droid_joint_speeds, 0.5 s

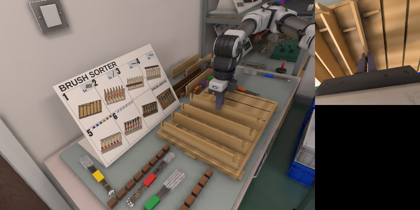R joints 46 97 -87 139 -84 87 -88, 533 127 887, 0 0 -100, 0 -100 0, 5. Torso joints 602. Base. Camera 311 673 1308, 58 -57 -58, -75 -65 -10

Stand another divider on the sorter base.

[-0.01, -0.02, -0.05, -0.02, -0.04, -0.01, -0.01, 1.00, 0.000, 0.000, 0.000, 0.000]
